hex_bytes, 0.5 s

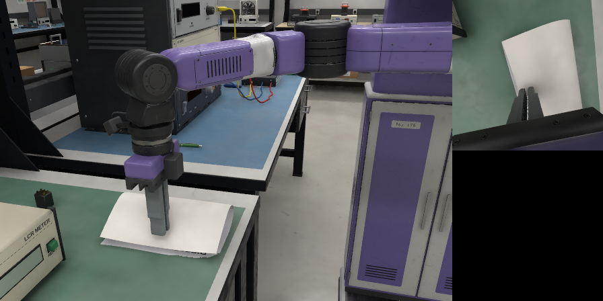R -120 379 577, 0 100 0, 26 0 96, 5. Camera 1256, -1 38 92, 100 1 0

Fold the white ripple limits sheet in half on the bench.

7F981B80080380C7FFEDD
